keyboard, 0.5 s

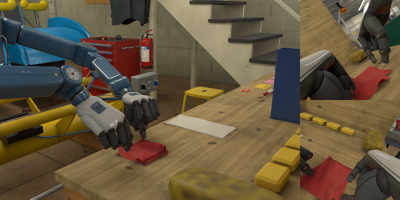R -105 436 967, 21 94 28, 79 0 -61, 20, tips 21 38 176, 24 95 178, 7 62 106, -14 57 94, -30 56 85. L -27 442 1078, 28 81 -52, -40 59 70, 0, tips 30 -63 114, 24 -68 177, 9 -62 106, -14 -57 94, -32 -55 85. Camera 1345, 0 28 96, 100 1 0

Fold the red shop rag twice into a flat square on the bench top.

R> d2 f4 w1 index 2 0 0 middle -1 0 0
